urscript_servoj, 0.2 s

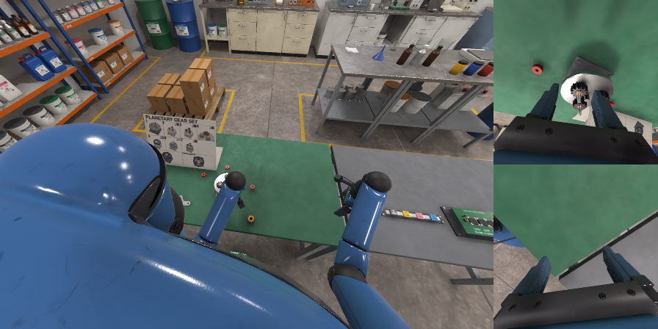R joints -4 21 94 3 -111 97, 561 -170 149, 6 6 -100, 100 -2 6, 94. L joints 4 -15 128 -15 -95 33, 389 295 118, 27 28 -92, -65 76 4, 60. Torso joints 751. Base. Camera 93 39 847, 50 31 -81, 53 -85 0
servoj([-0.0700, 0.3696, 1.6415, 0.0577, -1.9457, 1.6859]) # right
rq_move(0) # right
servoj([0.0689, -0.2616, 2.2288, -0.2632, -1.6630, 0.5716]) # left
rq_move(92) # left
set_torso([0.751])
set_base([0.000, 0.000, 0.0000])

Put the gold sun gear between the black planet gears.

servoj([-0.0702, 0.3706, 1.6395, 0.0575, -1.9450, 1.6861]) # right
servoj([0.0599, -0.2748, 2.2538, -0.2327, -1.6822, 0.4988]) # left
